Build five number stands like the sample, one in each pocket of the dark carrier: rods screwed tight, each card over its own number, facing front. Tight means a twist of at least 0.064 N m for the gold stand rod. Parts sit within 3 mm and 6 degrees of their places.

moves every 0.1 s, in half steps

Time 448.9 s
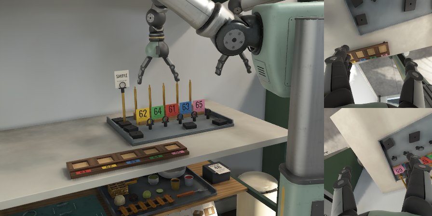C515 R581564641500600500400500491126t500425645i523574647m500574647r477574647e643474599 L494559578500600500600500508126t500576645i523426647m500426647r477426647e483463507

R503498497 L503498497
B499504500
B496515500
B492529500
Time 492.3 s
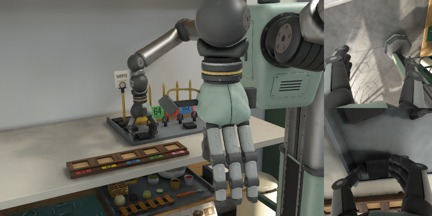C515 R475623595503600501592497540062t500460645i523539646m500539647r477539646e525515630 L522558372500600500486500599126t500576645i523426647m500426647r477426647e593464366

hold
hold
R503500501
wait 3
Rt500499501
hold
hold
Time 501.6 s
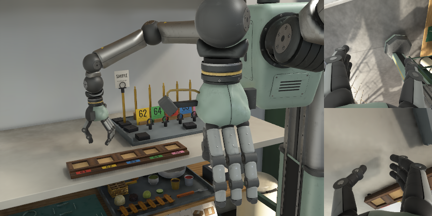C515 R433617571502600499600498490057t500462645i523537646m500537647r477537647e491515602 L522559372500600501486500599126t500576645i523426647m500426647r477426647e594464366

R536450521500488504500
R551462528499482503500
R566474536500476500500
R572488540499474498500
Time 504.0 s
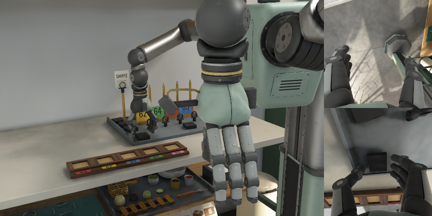C515 R474618594502600500591498541060t500460645i523538646m500538647r477538647e528516632 L522558372500600500486500599126t500576645i523426647m500426647r477426647e593464365

R501518502
R501522502
R501520502498500501500
R502514504
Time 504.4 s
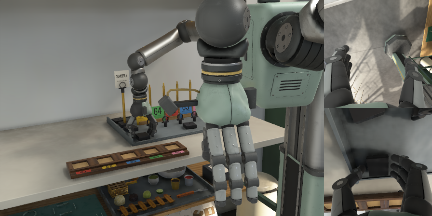C515 R474622594502600500591498541060t500460645i523538646m500538647r477538647e527516631 L522559372500600500486500599126t500576645i523426647m500426647r477426647e593464365

R502508504
hold
hold
hold
hold
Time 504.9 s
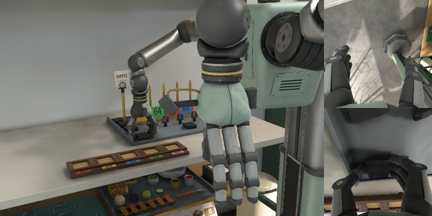C515 R474623595501600500591499541060t500460645i523538646m500538647r477538647e527517631 L522559372500600500486500599126t500576645i523426647m500426647r477426647e593464365

hold
Rt500499500
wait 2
R502500499
hold
Ri500499500m500499500r500499500
Rt500504500i500496500m500496500r500496500
Rt500508500i500492500m500492500r500492500
Rt500510500i500495500m500495500r500495500
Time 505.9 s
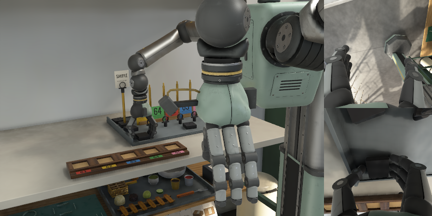C515 R474623595501600500591499541056t500462645i523535646m500535647r477535647e527517631 L522558372500600500486500599126t500576645i523426647m500426647r477426647e593464365

Rt500505500i500495500m500495500r500495500
Rt500500501i500501500m500495500r500500499
Rt500504499i500498499m500497499r500497499
Rt500509498i500495499m500496499r500495499
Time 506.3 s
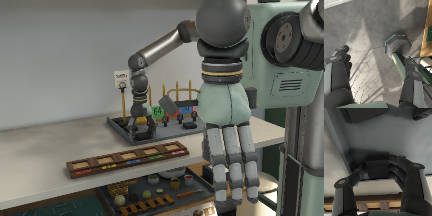C515 R474623595501600500591499541049t500466645i523532646m500532647r477532646e527517631 L522558372500600500486500599126t500576645i523426647m500426647r477426647e593464365

Rt500514497i500493499m500494499r500493499
hold
Rt500514497i500493499m500492499r500492499
hold
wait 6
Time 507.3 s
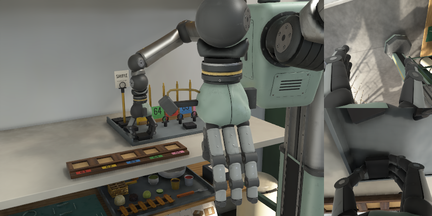C515 R474623595501600500591499541047t500466645i523532646m500531647r477531646e527517631 L522559372500600500486500599126t500576645i523426647m500426647r477426647e593464365

R503498501
hold
R502494499
R502492499
R500490500
R502488499
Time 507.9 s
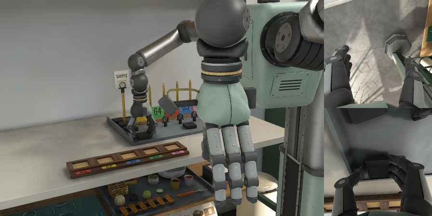C515 R474623595502600500591499541047t500466645i523532646m500531647r477531646e527517631 L522558372500600500486500599126t500576645i523426647m500426647r477426647e593464365

hold
R502492499
R502492499
Re495492498
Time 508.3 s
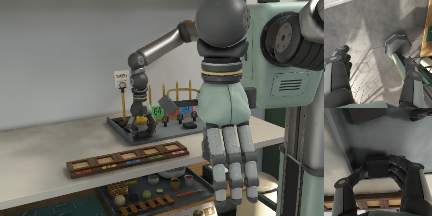C515 R474621595502600500591499541047t500466645i523532646m500531647r477531646e527516631 L522558372500600500486500599126t500576645i523426647m500426647r477426647e593464365

hold
hold
hold
hold
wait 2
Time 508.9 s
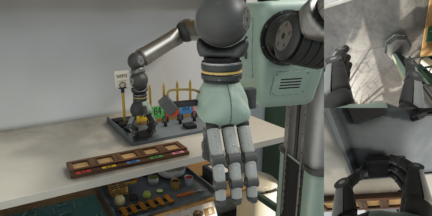C515 R474621595502600500591499541047t500466645i523532646m500531647r477531646e527515631 L522558372500600500486500599126t500576645i523426647m500426647r477426647e593463365

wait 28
R503496501
R505496502
R508496503
R511494506
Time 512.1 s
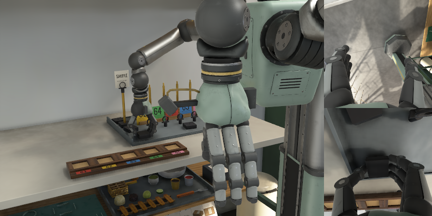C515 R475621595502600500591499541047t500466645i523532646m500531647r477531646e528516632 L522558372500600500486500599126t500576645i523426647m500426647r477426647e593463365

R514494507
R517496508
R517496510
R517494508
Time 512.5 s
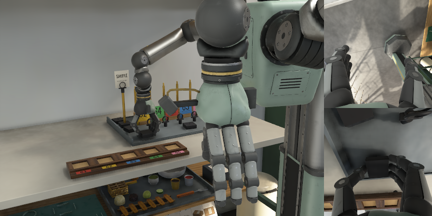C515 R478621597501600500591499541047t500466645i523532646m500531647r477531647e531516633 L522558372500600500486500599126t500576645i523426647m500426647r477426647e593463365

R514494507
R514494507
R511496504
R508496503
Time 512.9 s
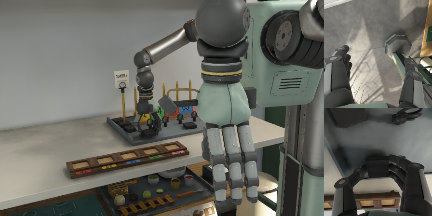C515 R480621599501600500591499541047t500466645i523532646m500531647r477531647e534516634 L522558372500600500486500599126t500576645i523426647m500426647r477426647e593463365

hold
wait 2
R504496500
R508496503
R515496509
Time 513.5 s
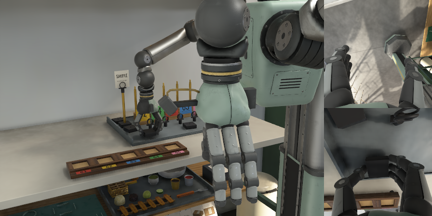C515 R481621599502600500591499541047t500466645i523532646m500531647r477531647e536516634 L522558372500600500486500599126t500576645i523426647m500426647r477426647e593463365

R523496512
R529496516
R535496520
R538496522e545512508
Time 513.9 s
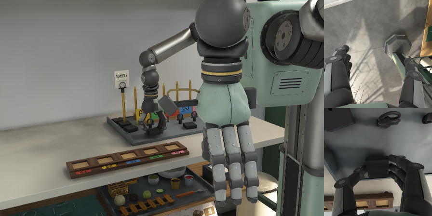C515 R487621603501600500591499541047t500466645i523532646m500531647r477531647e542517636 L522558372500600500486500599126t500576645i523426647m500426647r477426647e593463365

R541496523
R541496523
R537496521
R531498517
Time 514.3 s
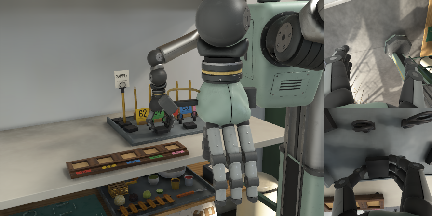C515 R495620608501600500591499541047t500466645i523532646m500531647r477531647e553519638 L522558372500600500486500599126t500576645i523426647m500426647r477426647e593464365

R525498513
R517496508
R511496504
R505496502
